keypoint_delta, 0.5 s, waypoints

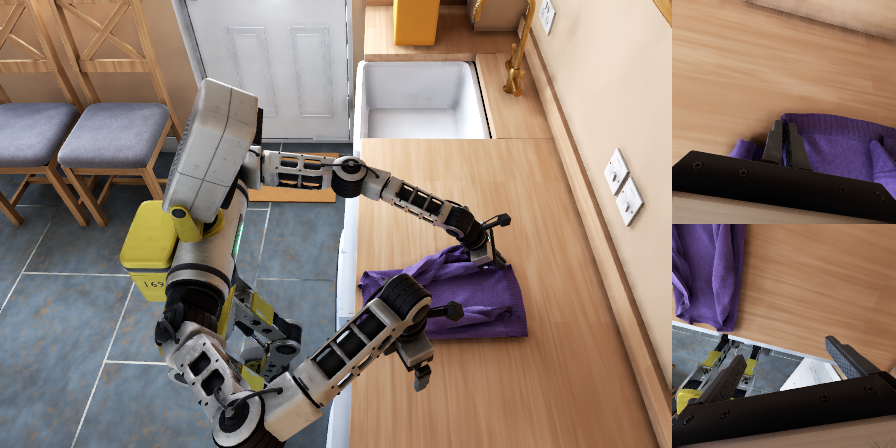R 86 846 384, 5 100 2, 42 0 -91, 110. L 389 1074 741, 64 77 -7, -10 0 -99, 7. Base. Camera 1998, -3 77 64, 100 4 0

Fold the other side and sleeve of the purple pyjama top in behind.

R500500500 L499486499503498500503498491 B500500500
